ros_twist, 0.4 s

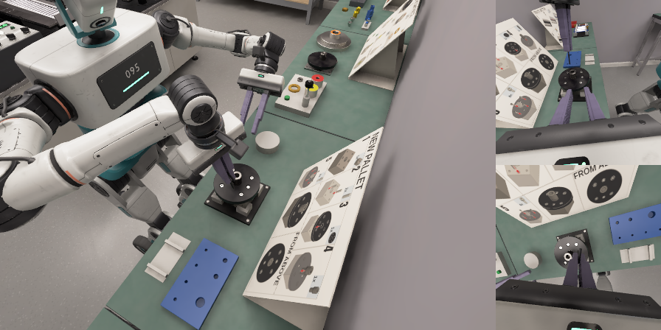R 492 -108 180, 5 19 -98, -39 -90 -19, 4. L 445 83 153, 11 -83 -54, -99 -13 1, 30. Base. Camera 710 -409 695, -29 54 -79, 89 46 -1

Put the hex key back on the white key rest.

right_twist: {linear: {x: -0.092, y: -0.117, z: 0.025}, angular: {x: 0.54, y: -0.14, z: 0.34}}
right_gripper: {position: 0.000}
left_twist: {linear: {x: -0.051, y: -0.178, z: 0.040}, angular: {x: -0.60, y: -0.04, z: -0.16}}
left_gripper: {position: 0.032}
cmd_vel: {linear: {x: 0.000, y: 0.000}, angular: {z: 0.000}}
